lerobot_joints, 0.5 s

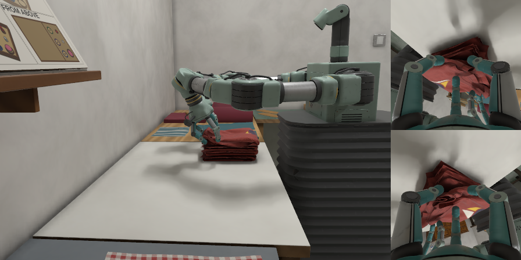R joints 88 18 -80 69 160 -134 -78, 503 -75 95, -42 16 -89, -91 -8 41, 53, tips 0 -35 147, 29 17 147, -29 17 147. L joints 89 20 -82 71 159 -130 -79, 501 79 96, -41 -17 -90, 91 -5 -41, 51, tips 0 34 146, 29 -17 146, -29 -16 147. Torso joints 238. Base. Camera 501 1302 368, 5 -98 -20, -100 -5 -2
{"right_j1.pos": 87.9, "right_j2.pos": 18.4, "right_j3.pos": -80.3, "right_j4.pos": 68.7, "right_j5.pos": 160.1, "right_j6.pos": -133.6, "right_j7.pos": -78.4, "right_grip.pos": 37, "right_thumb_x.pos": 0.0, "right_thumb_y.pos": -35.4, "right_thumb_z.pos": 146.8, "right_index_x.pos": 29.4, "right_index_y.pos": 17.1, "right_index_z.pos": 146.5, "right_middle_x.pos": -29.2, "right_middle_y.pos": 16.7, "right_middle_z.pos": 146.7, "left_j1.pos": 89.0, "left_j2.pos": 19.9, "left_j3.pos": -82.3, "left_j4.pos": 70.9, "left_j5.pos": 159.3, "left_j6.pos": -130.1, "left_j7.pos": -78.8, "left_grip.pos": 36, "left_thumb_x.pos": 0.0, "left_thumb_y.pos": 33.9, "left_thumb_z.pos": 146.4, "left_index_x.pos": 28.9, "left_index_y.pos": -17.0, "left_index_z.pos": 146.4, "left_middle_x.pos": -29.1, "left_middle_y.pos": -16.4, "left_middle_z.pos": 146.8, "t1.pos": 237.9, "forward.pos": 0.0, "left.pos": 0.0, "turn_left.pos": 0.0}

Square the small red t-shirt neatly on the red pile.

{"right_j1.pos": 88.2, "right_j2.pos": 18.0, "right_j3.pos": -77.3, "right_j4.pos": 67.9, "right_j5.pos": 152.8, "right_j6.pos": -132.2, "right_j7.pos": -80.3, "right_grip.pos": 37, "right_thumb_x.pos": 0.0, "right_thumb_y.pos": -34.2, "right_thumb_z.pos": 146.8, "right_index_x.pos": 29.4, "right_index_y.pos": 17.2, "right_index_z.pos": 146.4, "right_middle_x.pos": -29.9, "right_middle_y.pos": 16.7, "right_middle_z.pos": 146.7, "left_j1.pos": 89.4, "left_j2.pos": 19.5, "left_j3.pos": -79.8, "left_j4.pos": 69.6, "left_j5.pos": 152.7, "left_j6.pos": -129.0, "left_j7.pos": -80.6, "left_grip.pos": 36, "left_thumb_x.pos": 0.0, "left_thumb_y.pos": 34.1, "left_thumb_z.pos": 146.4, "left_index_x.pos": 29.6, "left_index_y.pos": -16.4, "left_index_z.pos": 147.0, "left_middle_x.pos": -29.6, "left_middle_y.pos": -16.6, "left_middle_z.pos": 146.9, "t1.pos": 237.9, "forward.pos": 0.0, "left.pos": 0.1, "turn_left.pos": 0.0}
